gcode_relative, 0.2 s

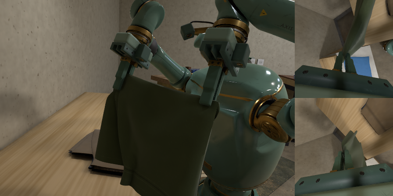R 581 109 1115, 40 23 -88, -78 -42 -47, 8. L 468 311 1129, 40 23 -88, -78 -42 -47, 10. Base. Camera 727 613 1231, -39 -88 -27, -92 39 6

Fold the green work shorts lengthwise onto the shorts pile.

T1 G91 G1 X-0.1 Y-0.3 Z0.1 A0.0 B0.0 C0.0 S6.4
T2 G91 G1 X-0.1 Y-0.3 Z0.1 A0.0 B0.0 C0.0 S6.5
M100 (base) -0.1 0.7 0.1
